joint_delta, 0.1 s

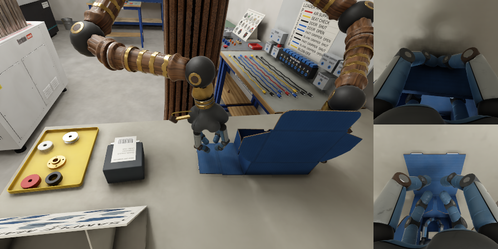R joints 38 55 -94 98 61 -78 -71, 634 -18 77, 2 25 -97, -66 73 18, 32, tips 0 -27 180, 26 2 180, 0 25 179, -25 0 179. L joints 53 71 -110 86 73 -72 -96, 666 341 14, -7 1 -100, 71 71 -4, 10, tips 0 17 171, 12 6 168, -2 -13 169, -13 -3 169. Torso joints 500. Base. Camera 1075 -183 549, -76 12 -64, 11 99 6

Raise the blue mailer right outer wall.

R478501516496505497512499t500501499i501499500m500501500r499500500 L498496497495499503497490t500495497i492494495m501510494r510504494
